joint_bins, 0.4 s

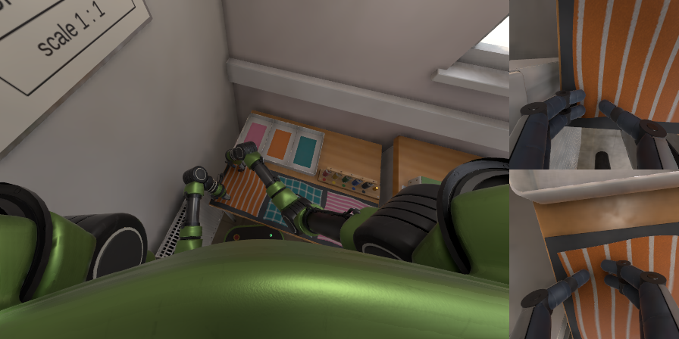R joints -31 11 79 26 -58 137, 494 78 14, 0 0 -100, -40 -92 0, 17, tips 0 -15 141, 12 17 144, -12 21 144. L joints 0 -16 108 38 -106 73, 328 159 15, 0 0 -100, -39 -92 0, 17, tips 0 15 142, 12 -20 145, -12 -19 145. Torso joints 698. Base. Head -3 66. Camera 91 -2 877, 41 -2 -91, -5 -100 0

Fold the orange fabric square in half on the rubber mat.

128 128 127 128 129 128 58 128 118 133 128 135 131 128 136 132 129 128 127 128 128 127 60 128 139 133 128 120 131 128 120 131 128 128 128 128 128 128
